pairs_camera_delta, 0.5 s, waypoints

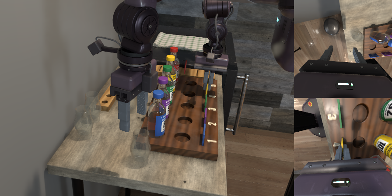R 217 -42 1095, -4 87 49, -98 -13 15, 4. L -29 41 658, -4 87 49, 45 -42 79, 66. Base. Camera 1414, 4 -87 -49

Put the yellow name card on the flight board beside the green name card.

R: position x=+0 y=+4 z=+4 rotation rx=+0.0 ry=+0.0 rz=+0.1 grip=-3 | L: position x=+0 y=+0 z=+0
